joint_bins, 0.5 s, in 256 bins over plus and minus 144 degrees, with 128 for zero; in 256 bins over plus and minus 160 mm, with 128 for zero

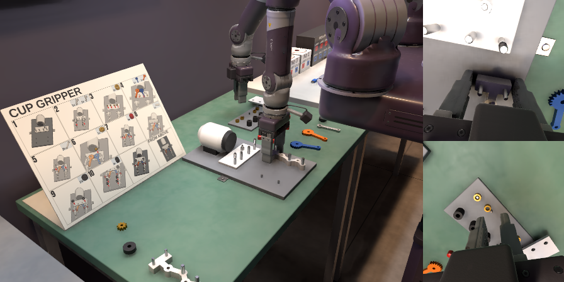R joints -2 63 17 66 0 34 -58, 548 -174 86, 1 0 -100, 86 -50 0, 22. L joints -36 46 45 89 13 0 23, 311 10 25, -1 0 -100, 1 -100 0, 60. Torso joints 924. Base. Camera -127 858 571, 54 -69 -47, -79 -61 -2

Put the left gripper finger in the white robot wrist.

124 131 128 126 128 128 132 59 131 120 123 140 125 128 128 173 128 128 128 128
